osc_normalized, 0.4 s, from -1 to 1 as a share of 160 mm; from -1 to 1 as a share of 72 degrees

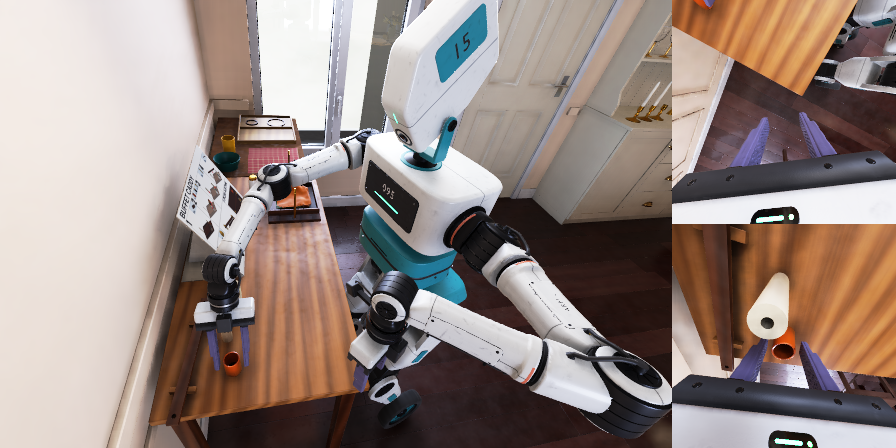R 583 62 42, 10 33 -94, -96 29 1, 58. L 340 280 178, 0 0 -100, -94 -33 0, 55. Base. Camera 601 499 837, -41 -65 -64, -88 47 9

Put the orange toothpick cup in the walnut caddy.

[0.002, -0.005, -0.028, 0.000, 0.000, 0.000, 0.72, 0.000, 0.000, 0.000, 0.000, 0.000, 0.000, 0.14, 0.000, 0.000, 0.000]
